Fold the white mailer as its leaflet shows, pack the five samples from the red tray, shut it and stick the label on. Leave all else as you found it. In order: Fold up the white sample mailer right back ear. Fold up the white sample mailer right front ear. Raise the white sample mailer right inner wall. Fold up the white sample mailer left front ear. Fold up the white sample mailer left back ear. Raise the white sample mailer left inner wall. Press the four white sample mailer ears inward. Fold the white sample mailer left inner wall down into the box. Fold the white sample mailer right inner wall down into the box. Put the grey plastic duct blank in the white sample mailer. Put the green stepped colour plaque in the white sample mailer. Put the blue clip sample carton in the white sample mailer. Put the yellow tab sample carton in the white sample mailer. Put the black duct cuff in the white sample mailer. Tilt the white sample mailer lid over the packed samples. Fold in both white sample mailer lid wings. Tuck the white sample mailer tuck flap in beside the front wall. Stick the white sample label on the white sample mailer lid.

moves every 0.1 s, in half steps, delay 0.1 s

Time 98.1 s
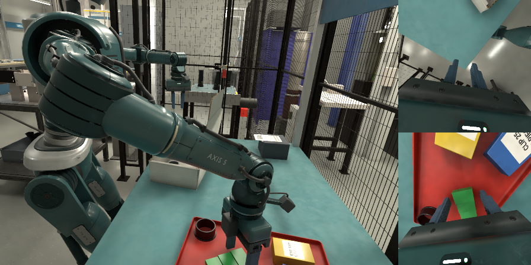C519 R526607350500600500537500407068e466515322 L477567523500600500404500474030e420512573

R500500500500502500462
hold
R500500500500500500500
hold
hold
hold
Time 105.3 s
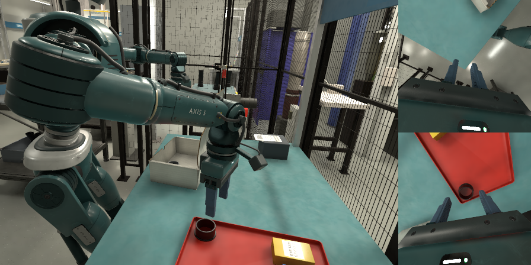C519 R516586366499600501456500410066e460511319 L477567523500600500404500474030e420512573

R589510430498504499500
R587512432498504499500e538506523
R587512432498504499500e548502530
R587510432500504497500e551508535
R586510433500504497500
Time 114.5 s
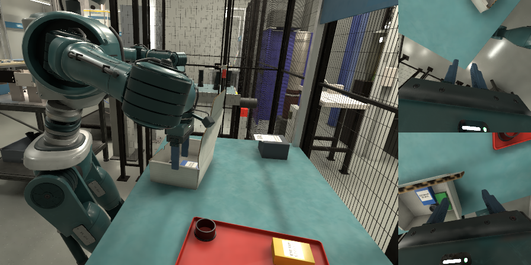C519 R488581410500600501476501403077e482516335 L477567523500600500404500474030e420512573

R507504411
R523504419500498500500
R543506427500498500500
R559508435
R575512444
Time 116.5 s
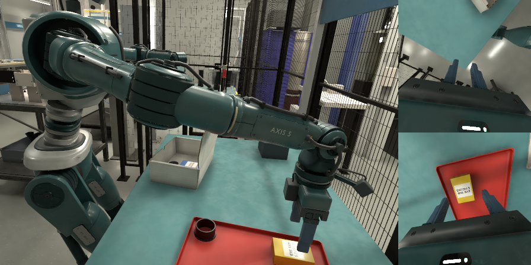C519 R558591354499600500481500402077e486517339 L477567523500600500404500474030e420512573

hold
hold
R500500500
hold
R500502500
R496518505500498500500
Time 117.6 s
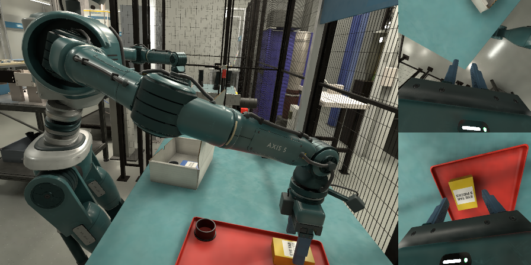C519 R557603355499600500482500402077e487522342 L477567523500600500404500474030e420512573

R500522500
hold
hold
R502498501500500500462
hold
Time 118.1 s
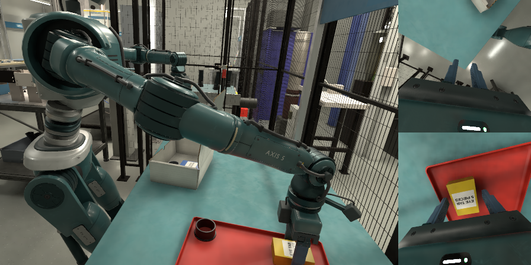C519 R557605355500600500482500402077e488523342 L477567523500600500404500474030e420512573

R500500500
hold
hold
hold
R500498500
R500476500
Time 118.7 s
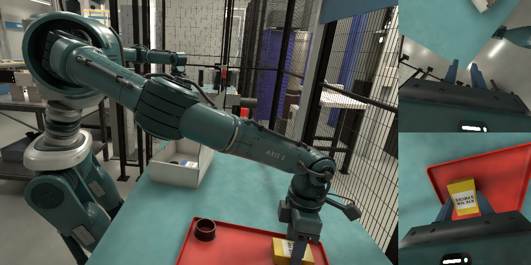C519 R557605355500600500482500402051e488523342 L477567523500600500404500474030e420512573

R500448500
R500430500
R500432500
R500452500
R499476502
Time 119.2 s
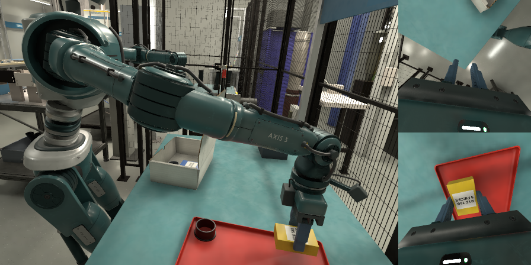C519 R557592355500600500481500402051e485517338 L477567523500600500404500474030e420512573

R500492500
hold
hold
hold
R457496519
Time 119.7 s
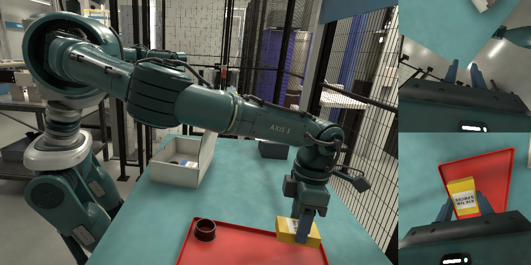C519 R557590355500600500482500402051e485516338 L477567523500600500404500474030e420512573

R413490536
R391486544500502500500e437476437
R391486544
R391488547502502501500
R393488545
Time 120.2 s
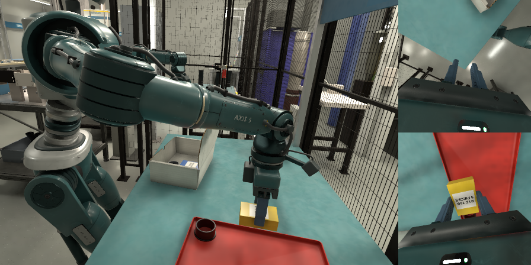C519 R535587365501600499481500402051e474513327 L477567523500600500404500474030e420512573

R390486545502502501500
R391486547500502503500
R394488546500502503500
R396488548
R405490549502502501500
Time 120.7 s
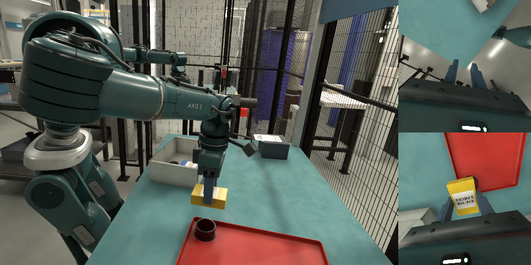C519 R508584377500600500479500402051e462510320 L477567523500600500404500474030e420512573

R414490554
R427490562499502502500
R441492568499502502500
R457494573e561510536
R468494579502502501500
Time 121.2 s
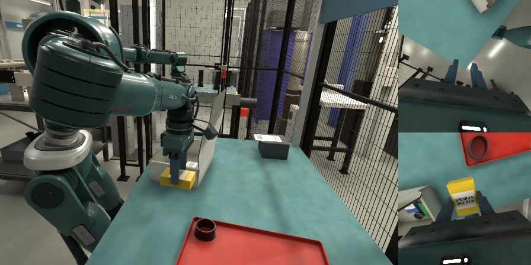C519 R488581395500600500477500403051e468512323 L477567523500600500404500474030e420512573

R481494585
R492496591
R509498599
R518498606500502500500
R527500608e571514610
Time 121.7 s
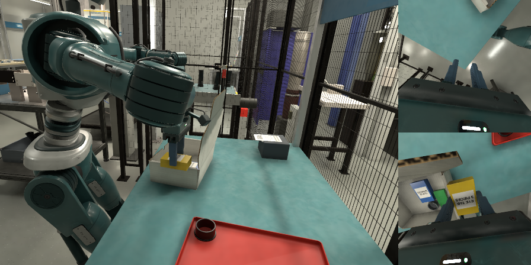C519 R487580416500600500477500403051e485516338 L477567523500600500404500474030e420512573

R531500612e561508610
R533500610e548506607
R533500610e538504607
R535500610501502498500
R535500610
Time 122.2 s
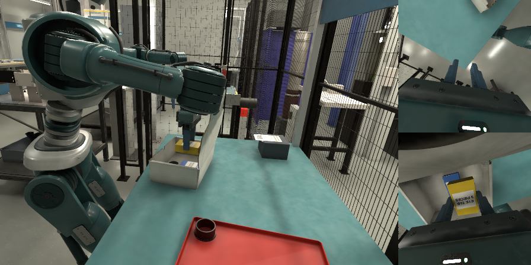C519 R496580447500600499475499403051e502519372 L477567523500600500404500474030e420512573

R534502609
R531510599
R524542570
R515578535
R507604511e488548516
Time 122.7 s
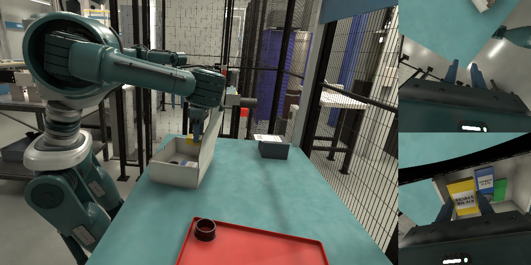C519 R502586468500600499475499403051e504522392 L477567523500600500404500474030e420512573

R504606501e487546510
R502580497
R502548497
R501520498500502500500
hold
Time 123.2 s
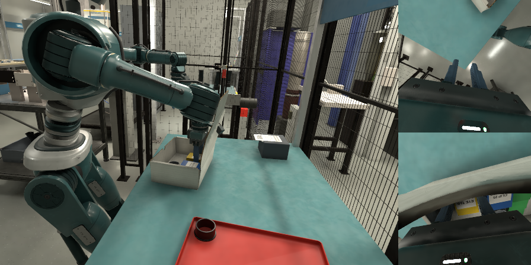C519 R503605469500600500475500403051e501532395 L477567523500600500404500474030e420512573

hold
R500504497500500500514
R500504497500500500509
hold
hold
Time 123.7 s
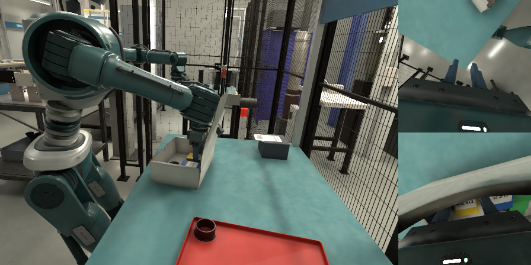C519 R502606469500600500474500403060e501532395 L477567523500600500404500474030e420512573

R500492500
R502452501
R502408501
R502384501e516440492
R498390493500500500516e514442486
R485428458e509462456
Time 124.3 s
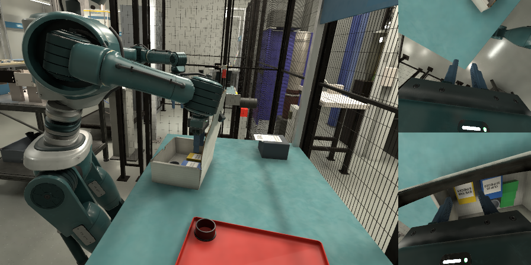C519 R503587469501600500474500403061e504522392 L477567523500600500404500474030e420512573

R473474415499500502500e502486420
R467498390e494498398
R467502390e486498395
R465502390e479494394
R466502391
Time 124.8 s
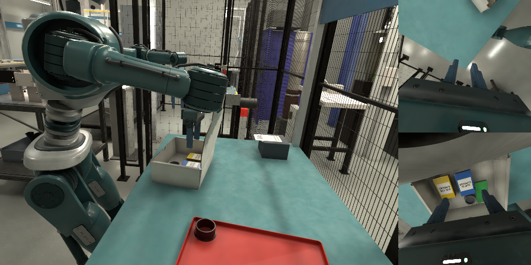C519 R495581446500600501474501403076e501519368 L477567523500600500404500474030e420512573

R467502390
R466504389
R471504392
R478504393
R488506396
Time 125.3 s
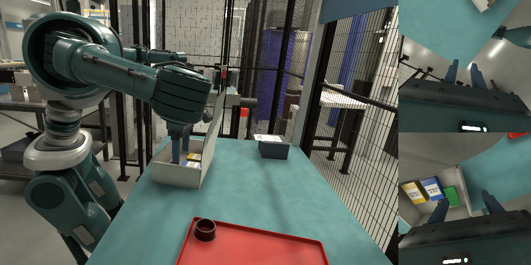C519 R487581418500600501474501403076e487517340 L477567523500600500404500474030e420512573

R499508402
R511512406
R520512411
R533514414
R543518417
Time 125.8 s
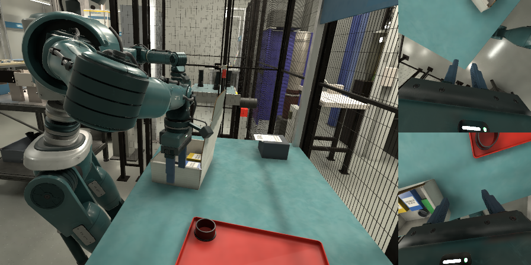C519 R489584394500600500474500403076e465512322 L477567523500600500404500474030e420512573

R553520420
R564522423
R569522432
R567522441
R548514459
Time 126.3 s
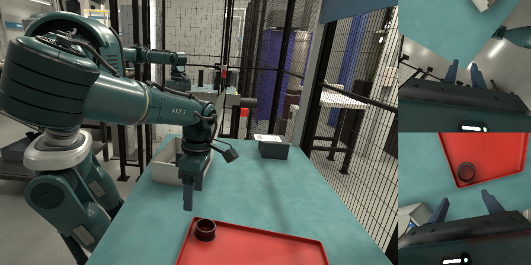C519 R502589376499600500474500403076e458511318 L477567523500600500404500474030e420512573

R525506481
R508502496
R503502500
hold
hold
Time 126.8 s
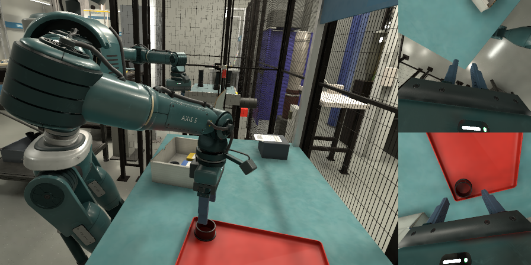C519 R509591370499600500474500403076e459511318 L477567523500600500404500474030e420512573

hold
R498522503
R497544508
R497556508
R498550506e518508509
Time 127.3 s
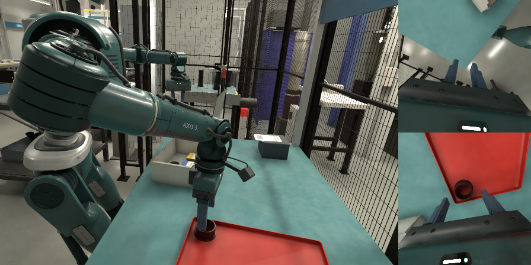C519 R508598371499600500474500403076e462513320 L477567523500600500404500474030e420512573

R499544502e517502508
R500532500
R500520500
hold
hold
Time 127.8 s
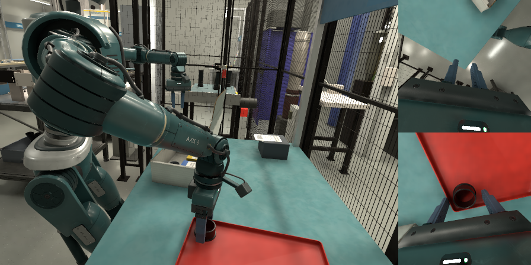C519 R508606371499600500474500403076e465514321 L477567523500600500404500474030e420512573

R500498500501500498461
hold
R500500500500500500500
R500500500
hold
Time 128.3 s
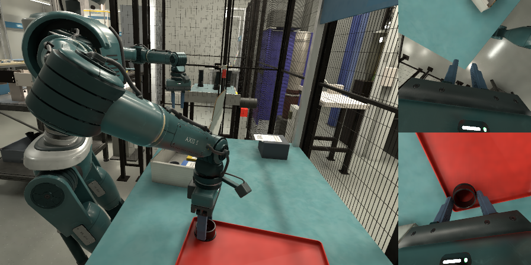C519 R508605371500600500474500403049e464514321 L477567523500600500404500474030e420512573

hold
R500494500
R500470500
R500442500
R500430500
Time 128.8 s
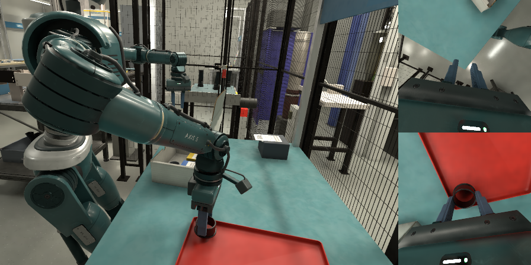C519 R508601371500600500474500403048e463513321 L477567523500600500404500474030e420512573

R499436502
R499458502
R500480500
hold
hold
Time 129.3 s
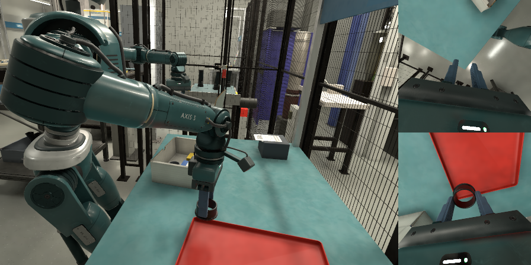C519 R508590371500600500474500403048e459510318 L477567523500600500404500474030e420512573

hold
R470486528
R441474555
R430468572
R436474577
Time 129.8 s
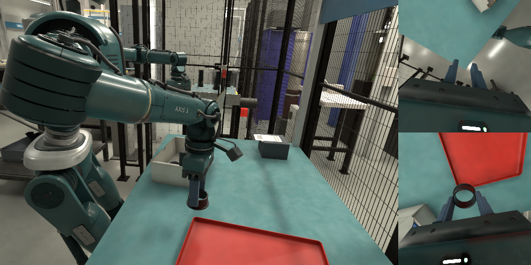C519 R499586381500600500474500403048e460510319 L477567523500600500404500474030e420512573

R448478581
R456482585
R464486591e576514552
R470490596e586512568
R479492598
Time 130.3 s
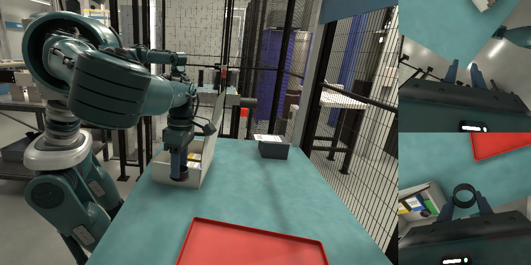C519 R488581403500600500474500403048e477514330 L477567523500600500404500474030e420512573

R483494602
R488496608
R493500609
R493500609e560512614
R494500610
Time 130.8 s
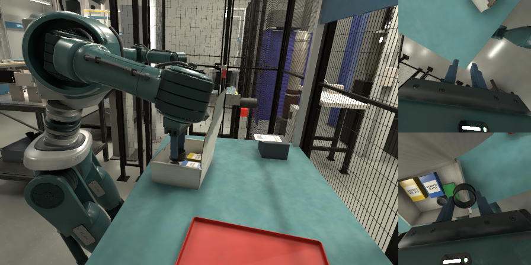C519 R485580431500600500474500403048e497519356 L477567523500600500404500474030e420512573

R495500609
R494500610
R494500610
R495502609
R495506603e499504604
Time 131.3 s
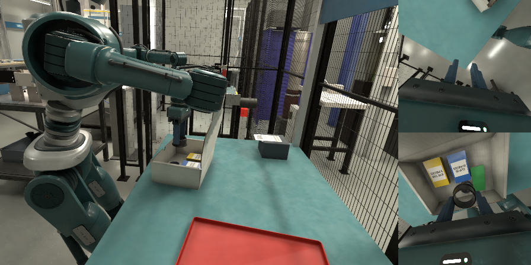C519 R484580460500600500474500403048e504522386 L477567523500600500404500474030e420512573

R495516593e493504592
R500548561
R500580528
R502600507
R501598498
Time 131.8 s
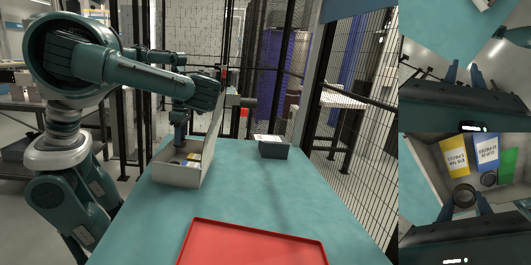C519 R484595474500600500474500403048e501529400 L477567523500600500404500474030e420512573

R500576497500500500500
R501544498
R501518498
R500506500
hold
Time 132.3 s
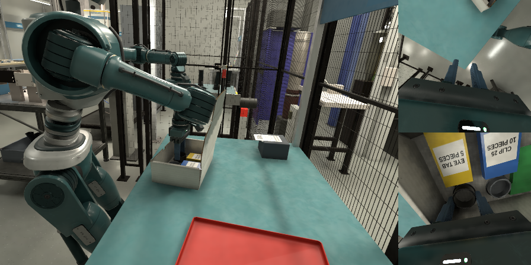C519 R484605474500600500474500403048e499535401 L477567523500600500404500474030e420512573

hold
R500502500500500500514 L522468489496500502500
R500496500500500500509 L543434478492500501500
R501458498e510472500 L555416472490500500500
R501416498500498500500 L555416472490500500500
R501394498500496500500 L554416471488500498500
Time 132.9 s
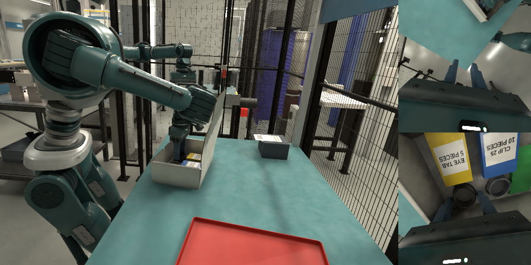C519 R484600473500600500474500403057e501530400 L486554518500600494404498474030e430508569

R501400493499494502500 L552418473488498498500e544466476
R505418468499488502500 L554418474490498500500
R508440438500480500500e514458437 L555418472490500500500
R514458414500474500500 L555418469490500500500
R512468410500472500500 L554418471491498498500
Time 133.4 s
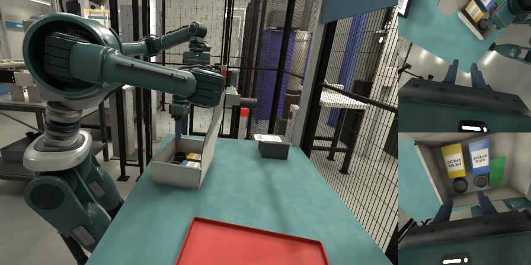C519 R485579465500600501485501401057e504519388 L499532511500599485404496473030e442498561

R507484439499480502500 L552420473491498498500
R503494477 L550424476488500498500
L532452485
L512482494
hold
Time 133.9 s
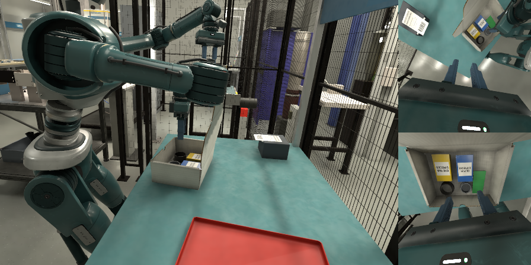C519 R486575454500600500497500400057e504517380 L510515505500597478404494473030e450492553

hold
hold
B498503495
B496508488
B493514478
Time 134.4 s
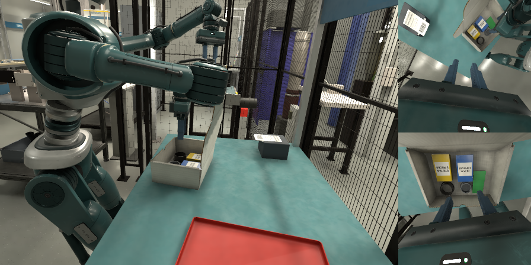C519 R486576454500600500496500400057e502517380 L510515504501598478404495474030e451492553

B490520470
B487526462
B485530456
B484533450
B483536445
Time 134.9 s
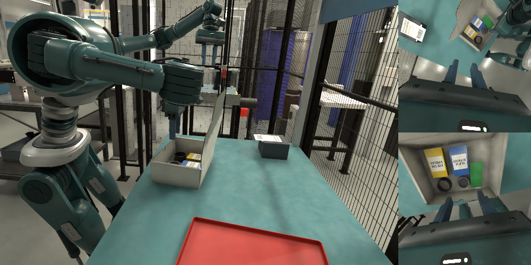C519 R479575454500600500485500401057e488517378 L509515501498598478401495484030e455492556

B482538443
B481539442
B482539442
B483537444
B484535447
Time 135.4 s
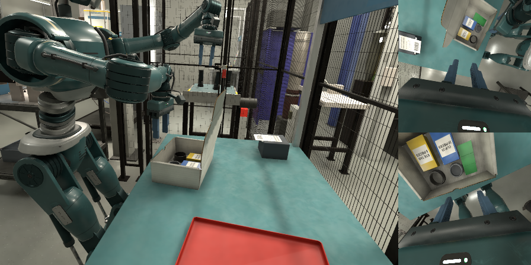C519 R465575454500600500463500407057e455517379 L505515494493598479400495507030e466492559

B484532452
B486528458
B488523465
B491517473
B494511482
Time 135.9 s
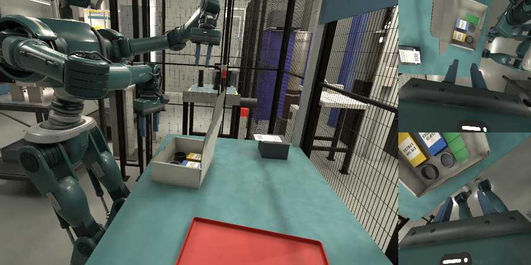C519 R457575457500600500450500413057e438517383 L501515490490597480402495521030e471492560

B497506490
hold
hold
hold
hold
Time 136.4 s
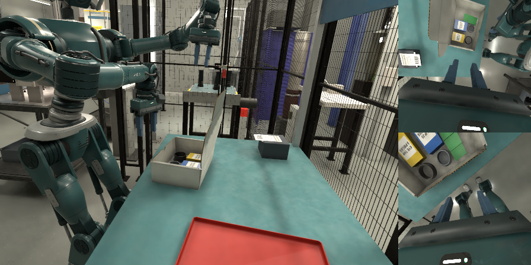C519 R455576457500600500447500415057e433517384 L501515489490597480403495525030e473492560

hold
R527510463500488500483 L521514471495500503500
R554520428500478500500 L540526440488498506500
R569526407500472500500 L551534423487498507500
R568524408501470498500 L552532424487498507500
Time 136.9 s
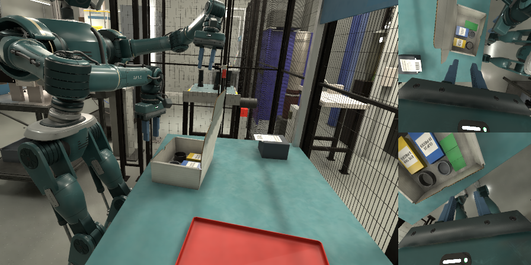C519 R462578447499600500456500410040e430517380 L506519481487596475403493524030e474494555

R566522410501470498500 L550532427485498506500
R563522414501474498500 L551532426485498506500
R538514446498484499500 L549530429488498506500
R515506478 L544528435489498504500
R503500500498498499500 L528518458492500501500
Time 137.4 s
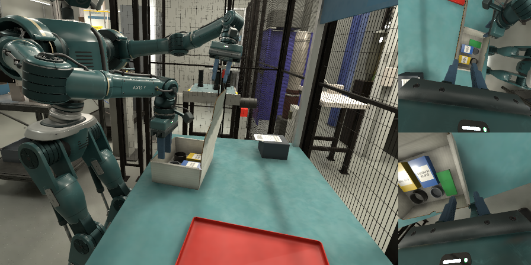C519 R475583428500600500475500403040e424518374 L518527462481591464404489524030e476497534

R500498503 L513510480494500501500
L506502492
hold
hold
hold
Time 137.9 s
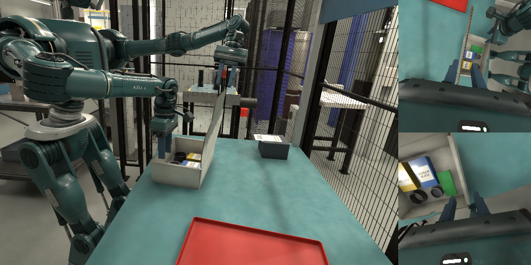C519 R475583428500600500476500403040e424518374 L521528457480590461404489524030e474497524

hold
hold
hold
L501500498
hold
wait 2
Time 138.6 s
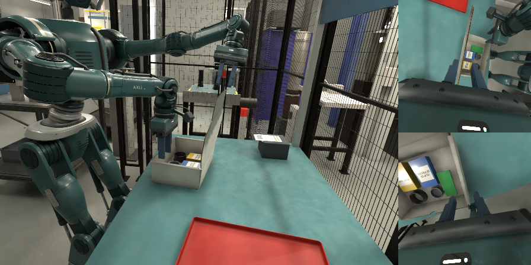C519 R475583428500600500476500403040e424518374 L521528457480590461404489524030e474497524

R501526498e500502500 L497528488
R501552498 L493556474500498500478
R502566497 L490570467
R502560497500500500466 L492558471
R500538497 L492542481502500501500
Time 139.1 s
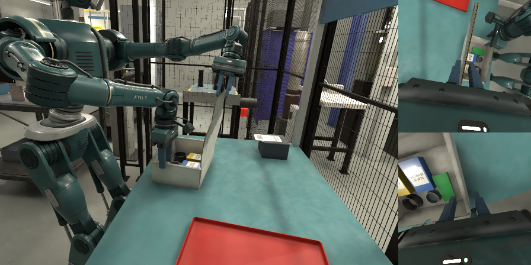C519 R476593428500600500476500403040e424521375 L519539452480590461403489524015e475502523

L496524489
R500500500 L498512493
Re500500500 L498510496e502500504
L497510498
L500508497498500499500
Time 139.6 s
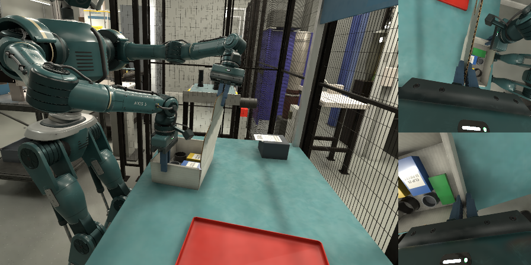C519 R476596428500600500476500403009e424523375 L518545450480590462403488523005e474505521

L500506497496500486500
L500502500494500472500
L500500503493500464500
L502500501493500464500
L502498501493500464500
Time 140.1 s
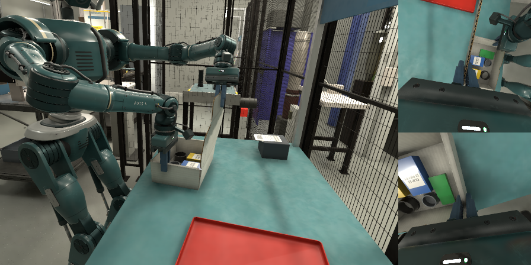C519 R476596428500600500476500403009e424523375 L518545449500590457403511524007e477508535

L502498501493500464500e501498554
L502500501491500463500
L502500501490500461500
L502502501491498460500
L502502501493498461500
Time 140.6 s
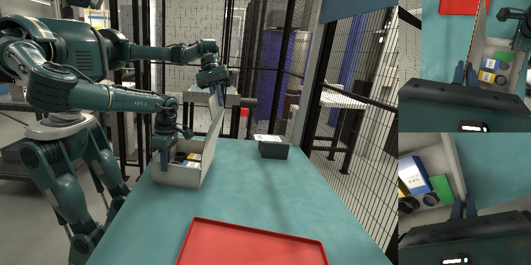C519 R476596428500600500476500403009e424523375 L517546449524583450411539522007e477509546

L502502501493500461500
L502502501493500461500
L503504502491498460500e494514531
L503504502491498460500
L503506502493500461500
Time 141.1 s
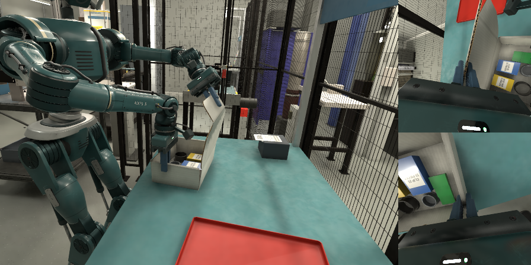C519 R476596428500600500476500403009e424523375 L516547450551565444430570517007e475512555

L504506501493500461500
L504506501491498463500
L503506502491498463500
L506506502493498461500
L506506502493498461500
